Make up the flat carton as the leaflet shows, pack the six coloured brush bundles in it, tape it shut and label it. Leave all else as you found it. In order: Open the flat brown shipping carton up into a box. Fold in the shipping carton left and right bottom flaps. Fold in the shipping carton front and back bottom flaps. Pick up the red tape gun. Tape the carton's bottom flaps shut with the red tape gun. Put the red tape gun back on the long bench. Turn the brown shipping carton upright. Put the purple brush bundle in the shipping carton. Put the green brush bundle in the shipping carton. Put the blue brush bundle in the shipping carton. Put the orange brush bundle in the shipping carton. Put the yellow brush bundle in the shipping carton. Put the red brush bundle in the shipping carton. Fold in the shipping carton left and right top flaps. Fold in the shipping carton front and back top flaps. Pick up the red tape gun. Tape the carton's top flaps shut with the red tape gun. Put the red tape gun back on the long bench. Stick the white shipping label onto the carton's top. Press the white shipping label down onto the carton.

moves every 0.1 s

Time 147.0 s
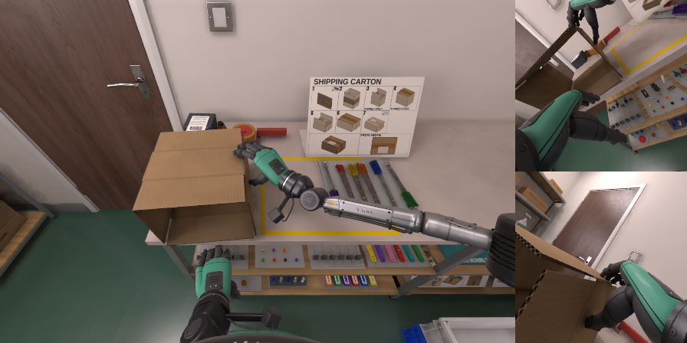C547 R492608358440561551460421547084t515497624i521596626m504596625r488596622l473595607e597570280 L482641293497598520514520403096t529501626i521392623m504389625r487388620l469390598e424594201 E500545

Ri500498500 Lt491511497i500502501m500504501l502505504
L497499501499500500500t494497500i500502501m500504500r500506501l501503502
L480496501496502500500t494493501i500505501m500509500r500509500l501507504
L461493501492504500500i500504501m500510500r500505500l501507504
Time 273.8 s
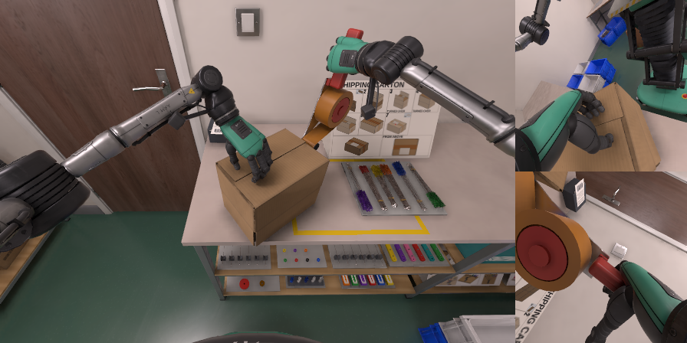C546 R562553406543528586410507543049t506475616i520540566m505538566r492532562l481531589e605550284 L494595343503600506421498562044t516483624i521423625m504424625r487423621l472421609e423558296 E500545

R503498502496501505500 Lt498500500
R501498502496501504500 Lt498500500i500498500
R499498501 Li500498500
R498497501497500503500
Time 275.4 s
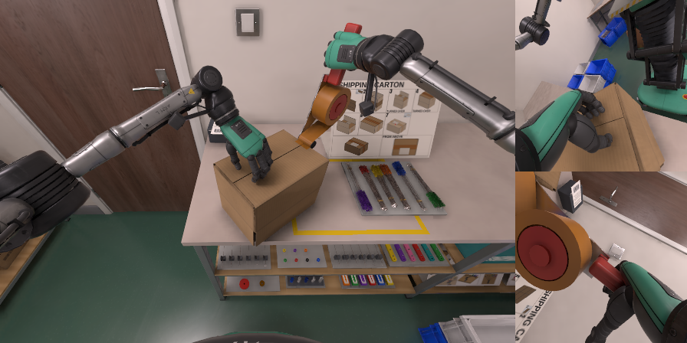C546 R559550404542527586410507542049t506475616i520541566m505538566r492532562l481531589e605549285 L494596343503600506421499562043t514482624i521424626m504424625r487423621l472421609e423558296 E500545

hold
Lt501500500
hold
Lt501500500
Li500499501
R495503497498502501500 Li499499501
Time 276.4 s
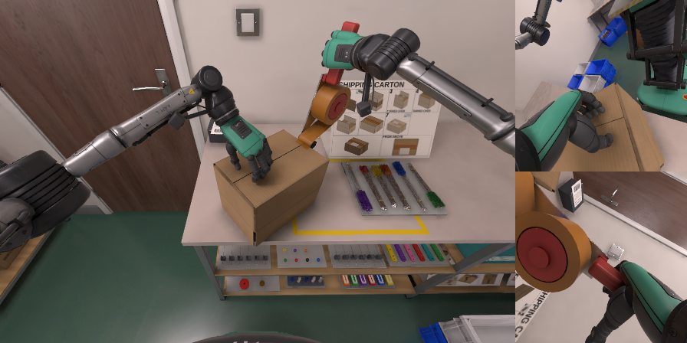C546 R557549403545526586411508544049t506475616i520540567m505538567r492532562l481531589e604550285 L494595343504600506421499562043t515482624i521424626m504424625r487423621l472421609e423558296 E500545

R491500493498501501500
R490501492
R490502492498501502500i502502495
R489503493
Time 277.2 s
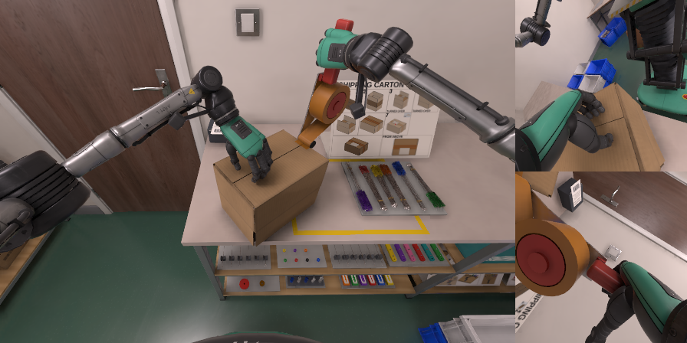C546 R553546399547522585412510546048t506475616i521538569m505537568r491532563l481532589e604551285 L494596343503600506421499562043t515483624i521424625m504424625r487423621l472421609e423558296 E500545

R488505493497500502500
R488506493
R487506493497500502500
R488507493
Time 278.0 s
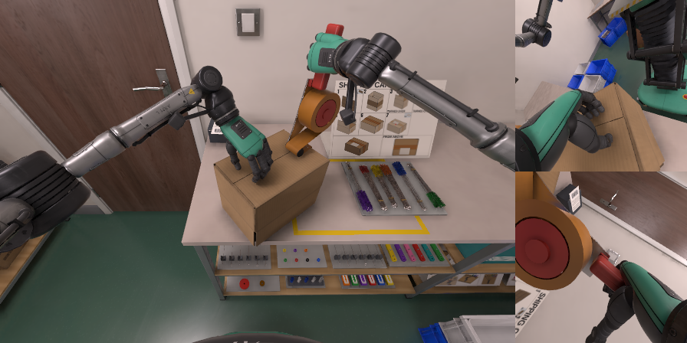C546 R548547395547523585412510546049t506476616i520542567m505538566r492533563l481531588e603552285 L494596343504600506421499562044t515483624i521423625m504424625r487423621l472421609e423558296 E500545

R500499500t498502501i499505499l502498496
R499499500t499502501i501502495l502499497
R497497498501499499500
R495495495503499498500 Li500500501
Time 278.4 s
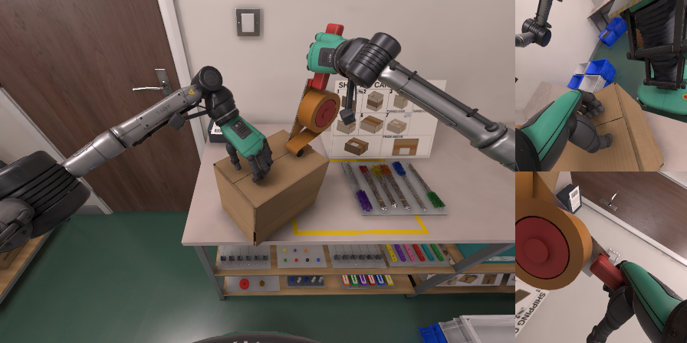C546 R547547395547522586412510546048t505478617i520544567m505538566r492533562l483529584e603552285 L494596343504600506421499562044t515483624i521423625m504424625r487423621l472421609e423558296 E500545

R493495494503499498500t499501500i502498495l502499498
R492494494503499499500t498502501i503497494l503499496
R492494495503498499500t497503501i503498494l503499495
R492495495503498498500i503500493l503499495
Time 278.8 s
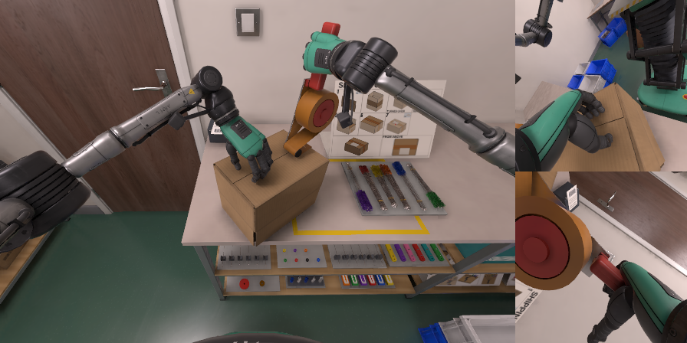C546 R544545392546516588411510545044t503480618i522541565m506538566r492532562l483529582e603553285 L494596343504600506421499562044t515483624i521424626m504424625r487423621l472421609e423558296 E500545

R493496495503499498500t500500499i501501492l504499496
R492496495503499498500t501499500i499501493l504500496
R491495495503499498500 Li501500500
R491495495502500497500
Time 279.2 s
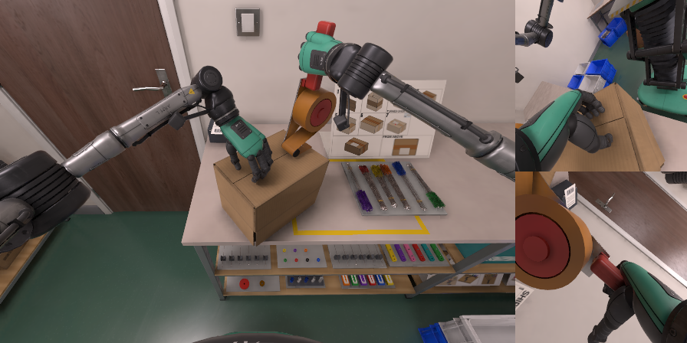C546 R541543390545509589411510544044t503480618i522540564m506538566r492532562l484528580e603554285 L494596343504600506421499562044t515483624i521424626m504424625r487423621l472421609e423558296 E500545

R490495494502500497500
R490495494502500496500
R491496495502500496500
R492496497502500497500
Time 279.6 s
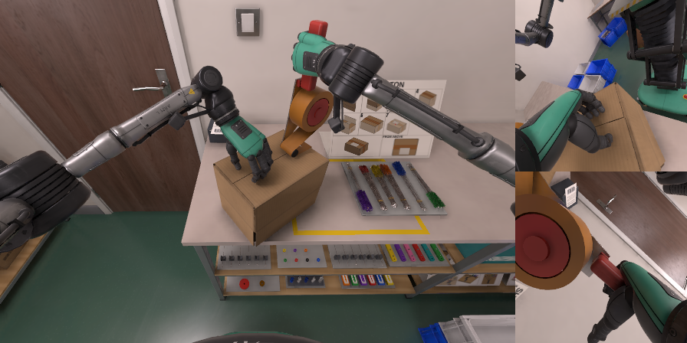C546 R537541388545503589411514544044t503480618i521540564m506538566r492532562l484528579e602554286 L495596343504600506421499562043t515483624i521424625m504424625r487423621l472421609e423558296 E500545

R495498498502500498500 Li500499500
R498500499501500498500
R500502500
R500502500
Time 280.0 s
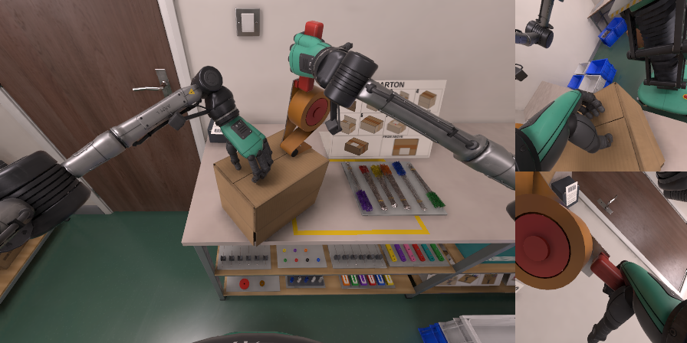C546 R536541387545499589412515544044t503480618i521540564m506538566r492532562l484528579e601555286 L494596343504600506421499562044t515483624i521424625m504424625r487423621l472421609e423558296 E500545

Li500500501
hold
hold
Li500499501
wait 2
R499500500500499499500
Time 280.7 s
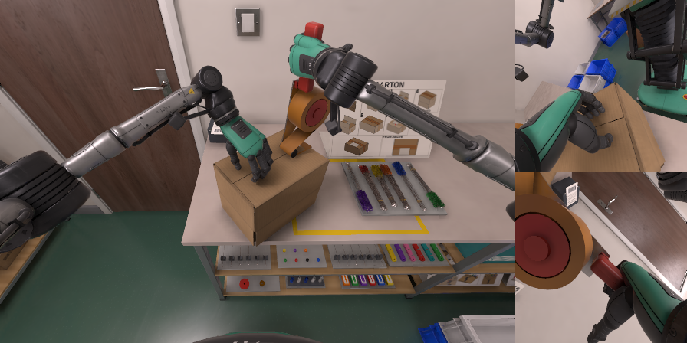C546 R536541387545500589412515544044t503480618i521540564m506538566r492532562l484528579e601555286 L494595343504600506421499562043t515483624i521424626m504424625r487423621l472421609e423558296 E500545

R498500499500498499500 Li500499500
R498500499
R498501500500498500500
R498501500 Li500499500
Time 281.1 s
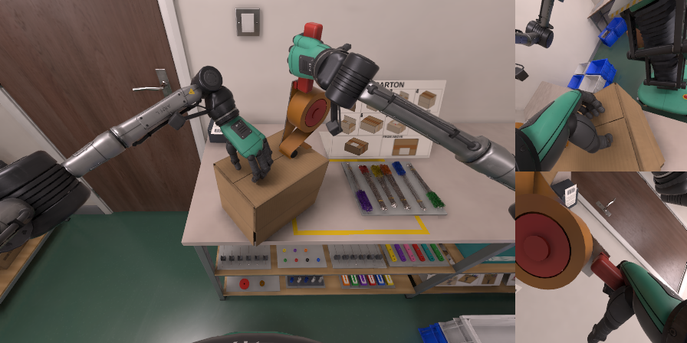C546 R535541387542499591410515542044t503480618i521540564m506538566r492532562l484528579e602555286 L494596343504600506421499562043t515483624i521424625m504424625r487423621l472421609e423558296 E500545

R498501500500498499500
R497501499e502497499
R496501499500499499500
R495501498
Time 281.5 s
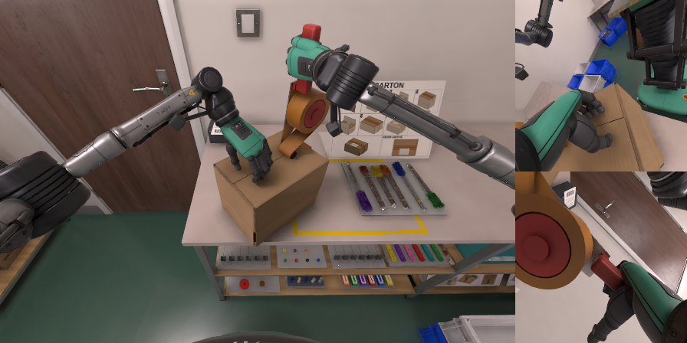C546 R534541386541499591410515540044t503480618i521540564m506538566r492532562l484528579e602554286 L494596344504600506421499562043t515483624i521424625m504424625r487423621l472421609e423558296 E500545

R494501496
R493501495
R492501495
R492501495
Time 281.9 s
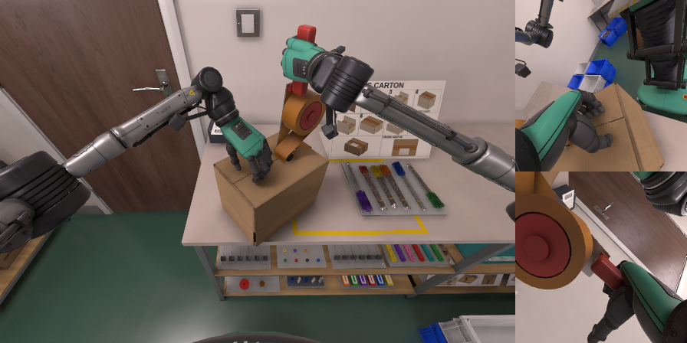C546 R531541384541500591410515540044t503480618i521540564m506538566r492532562l484528579e601555286 L494596344504600506421499562043t515483624i521424625m504424625r487423621l472421609e423558296 E500545

R493501496
R493501496 Li500498501
R495501498
hold
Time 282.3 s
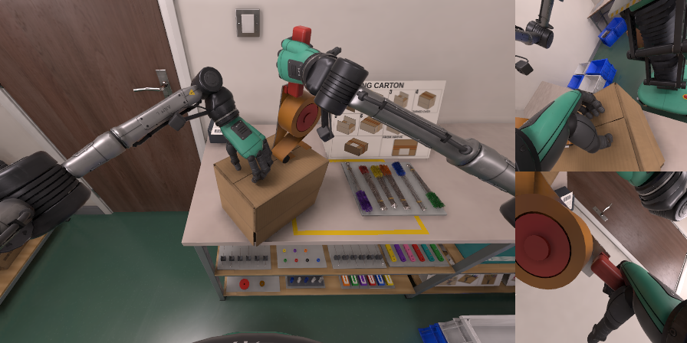C546 R529541382541500591410515540044t503480618i521540564m506538566r492532562l484528579e600555287 L494596344504600506421499562043t515483624i521424626m504424625r487423621l472421609e424558296 E500545

hold
Li501498500
hold
R499501500501500499500
hold
R498501500
R499501500501500498500
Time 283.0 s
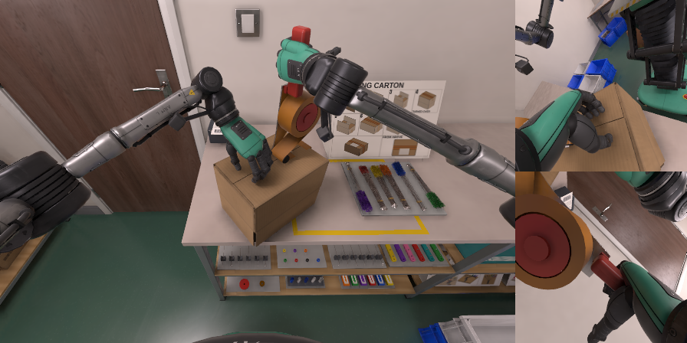C546 R528541382541500591410515540044t503480618i521540564m506538566r492532562l484528579e600555287 L494596344504600506421499562044t515483624i521424625m504424625r487423621l472421609e423558296 E500545

R500501501502500498500
R502501502
R505502504i499503500l504500497
R509502507501500498500i499505500l505500496
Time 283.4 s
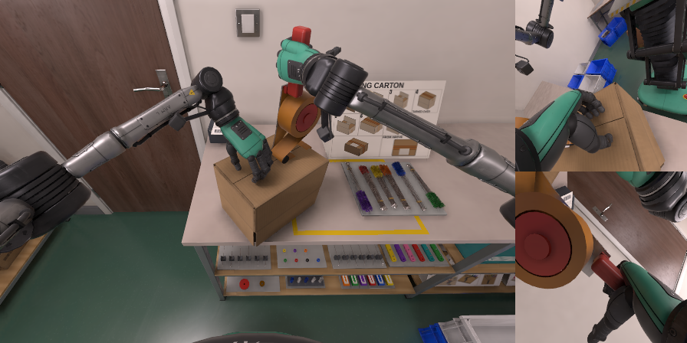C546 R529541382540499591410516540044t503480618i521540564m506538566r492532562l484528579e600555287 L494596344504600506421499562044t515483624i521424625m504424625r487423621l472421609e424558296 E500545

R511501509i498506500l505500495 Li501499501
R511500509
R511500509502500497500i499503496l505501495
R511500508t499501500i501501494 Li500498501
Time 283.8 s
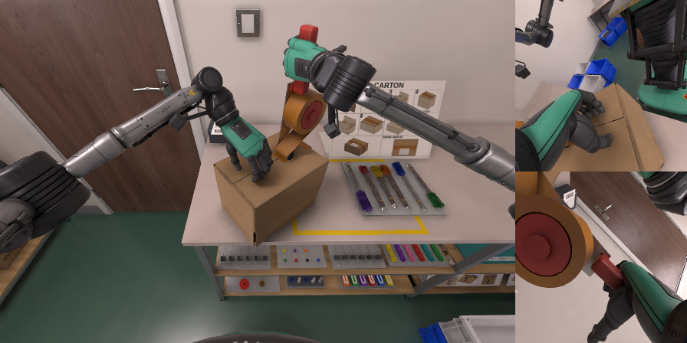C546 R533541385540499592410516540046t504480618i519544566m505538566r492532562l485528576e602554286 L495596344504600506421499562043t515483624i521424626m504424625r487423621l472421609e423558296 E500545

R511501508
R511501508502500498500
R511501508i501499498l505501496
R512501508i502499496l506501495
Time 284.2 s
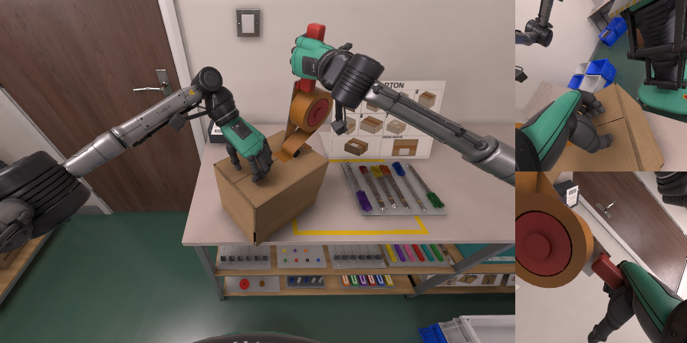C546 R537541388540498592410516540044t503480618i520542565m505538566r492532562l485528575e603554285 L495596344504600506421499562043t515483624i521424626m504424625r487423621l472421609e424558296 E500545

R511501509i502500495l507502494 Li501498500
R511501509i502501493
R511501509i500501493
R511501508l506501494
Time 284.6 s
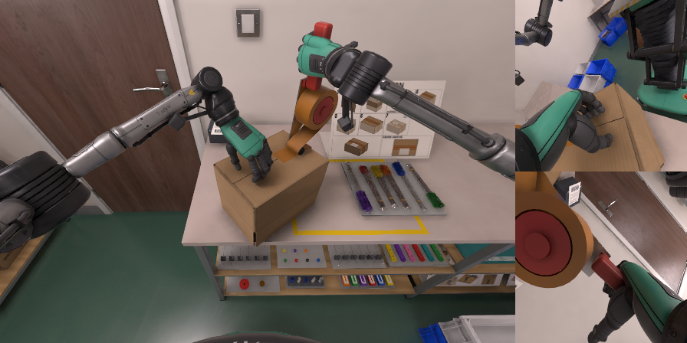C546 R541541391540498592410516540044t503480618i522541564m506538566r493532562l486528574e605553284 L494596344504600506421499562044t515483624i521424626m504424625r487423621l472421609e424558296 E500545

R511501508
R511501508
R508501507
hold
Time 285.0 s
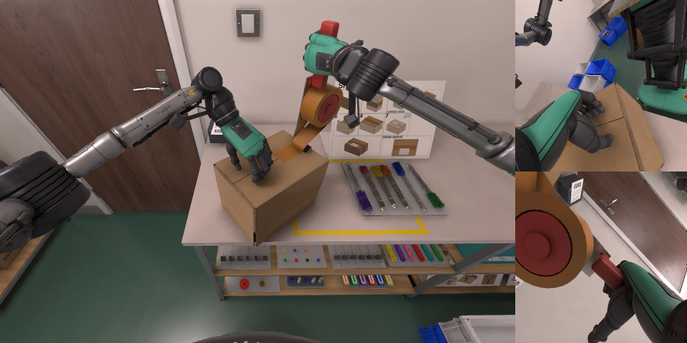C546 R544541394540498592410516540044t503480618i521541564m506538566r493532562l486528573e606552283 L494596344504600506421499562043t515483624i521424625m504424625r487423621l472421609e423558296 E500545

Li500498500
R501501501
hold
R504501504
R505500506503500497500
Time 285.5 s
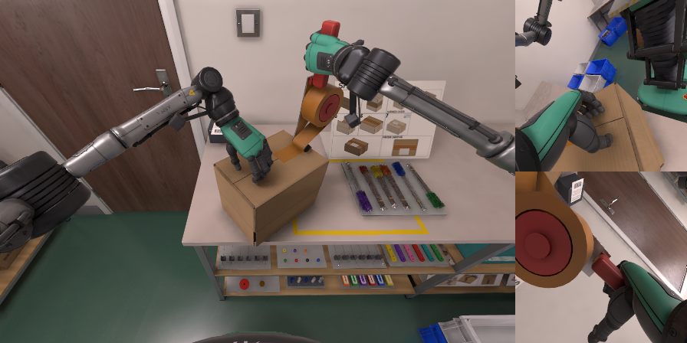C546 R545541394540498592410517540044t503480618i521541564m506538566r493532562l486528573e606552283 L494596344504600506421499562044t515483624i521424625m504424625r487423621l472421609e424558296 E500545

R502500504
R496501499
R492502495
R490502494
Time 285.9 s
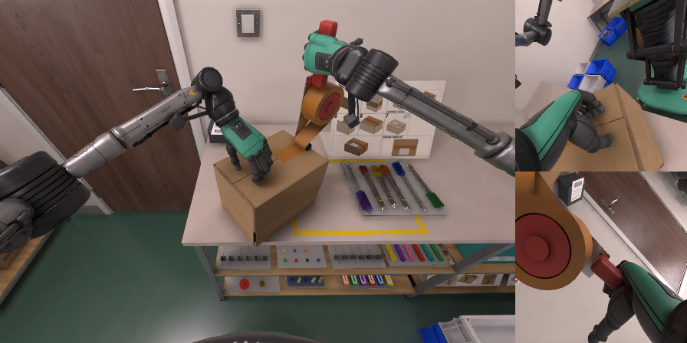C546 R543541393540496592410517540044t503480618i521541564m505538566r493533562l486528572e605552283 L494596344504600506421499562044t515483624i521424625m504424625r487423621l472421609e423558296 E500545

R489502493i499503499l507502495 Li501498501
R488502493i499504499l507502494
R488503493i499505499
R488503493l507502493e497502502
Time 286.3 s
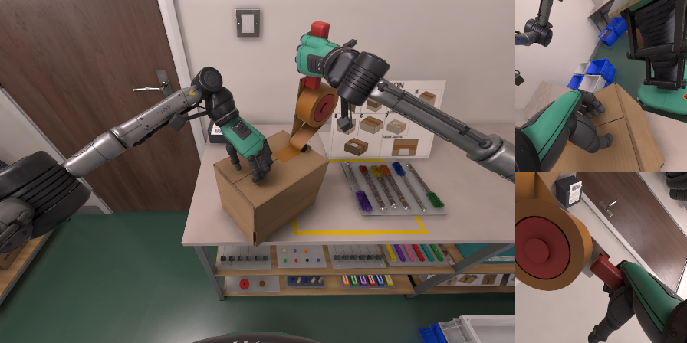C546 R539540390540495592410518540045t503481618i520543566m505538566r493533561l486528571e604553284 L494596344504600506421499562043t515483624i521424625m504424625r487423621l472421609e423558296 E500545

R488503493i501502496
R489503493501501499500i502501494
R489503493
R488503493
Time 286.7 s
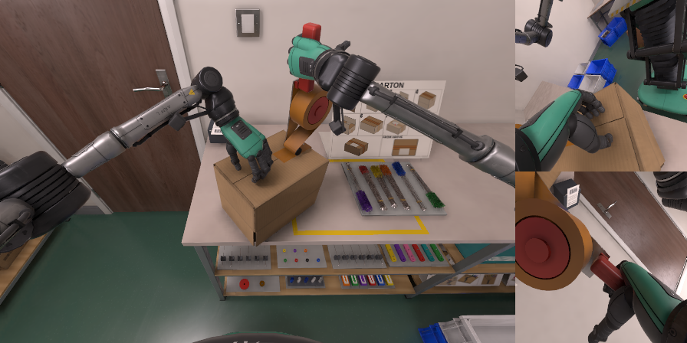C546 R534540387540495591410518540044t503481618i521542565m505538566r493533561l486528571e603554285 L494596344504600506421499562043t515483624i521424625m504424625r487423621l472421609e423558296 E500545

R488503492
R488503492i500500498
R488503492i499501497l507502493
R489503493i499501496
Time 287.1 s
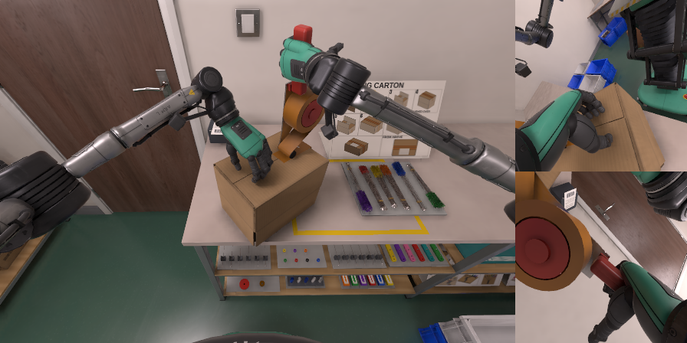C546 R530540383540495591410518541044t503481618i520541565m505538566r493533561l487528570e601555286 L494596344504600506421499562043t515483624i521424625m504424625r487423621l472421609e423558296 E500545

R488503493i499502495
R488503493i500502494l507502493
R492503496i501501494
hold
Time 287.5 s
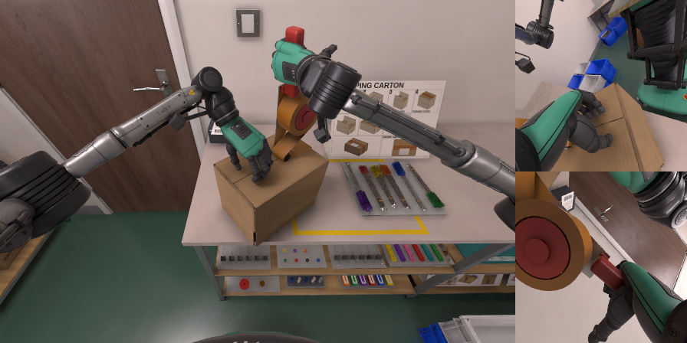C546 R526540381540495591410518540044t503481618i520541565m505538565r493533561l487528569e599556288 L494596344504600506421499562044t515483624i521424625m504424625r487423621l472421609e424558296 E500545

hold
hold
L499500501i500497500
L499496501
L499492501
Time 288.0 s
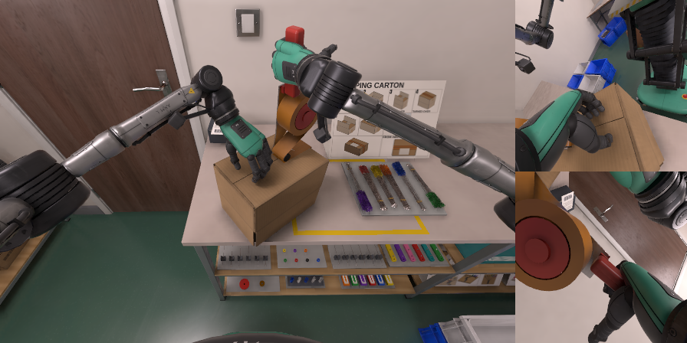C546 R526540381540495591410518540044t503481618i520541565m505538565r493533561l487528569e599556287 L494595344503600506421498562045t515483624i521421626m504424625r487423621l472421609e423557296 E500545

L500490500i500501500
L500493500i500502500
hold
Lt501500500i500502500
Li500501500
hold
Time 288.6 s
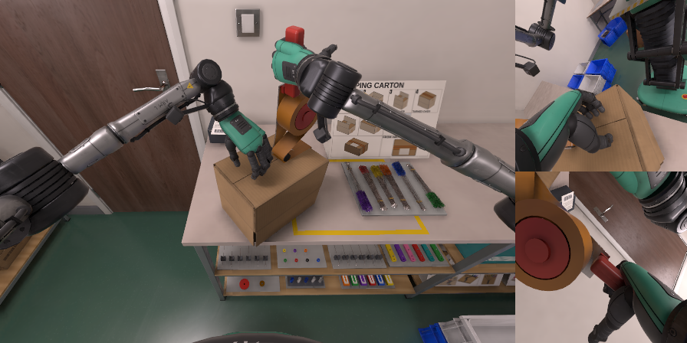C546 R526540381540495591410518540044t503481618i520541565m505538565r493533561l487528569e599556288 L494593344503600507421498562044t515483624i521424626m504424625r487423621l472421609e423556297 E500545

hold
hold
L500501501
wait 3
L498499502497495499500t500495500i500505500m500504500r500505500l500505500
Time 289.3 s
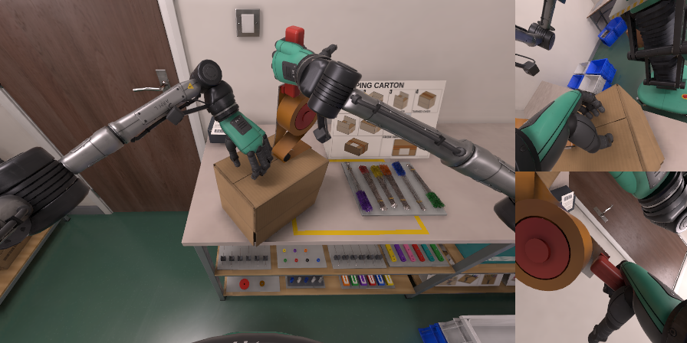C546 R526540381540495591410518540044t503481618i520541565m505538565r493533561l487528569e599556288 L494593344503600506421498561044t515483624i521424626m504424625r487423621l472421609e423556297 E500545

L495497504493489497500
L493497506492487496500i500505500m500504500l500505500
L492498506492487496500t500496500i500505500m500504500r500504500l500504500
L493499505492487497500t499500500i500501500m500499500r500504500
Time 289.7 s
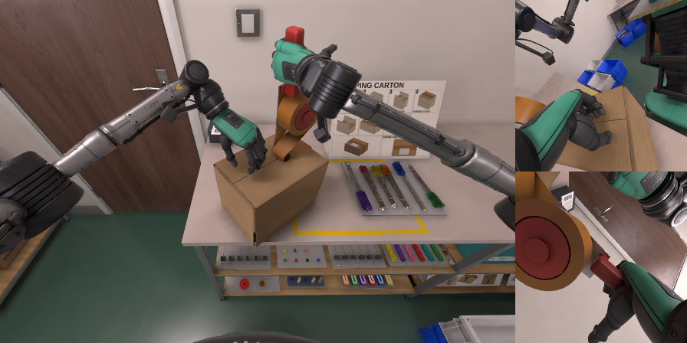C546 R526540381540495591410518540044t503481618i520541565m505538565r493533561l487528569e599556287 L492592345508600496411509545032t515477624i521431626m504429625r487429621l472428609e421557295 E500545

L493499505491486497500t500489498i500506499m500502500
L494498505491487497500t500498500i500501500r500501500
L493498505492487497500t501492499i500505499
L493499506492487497500t502483495i499509498m500506499
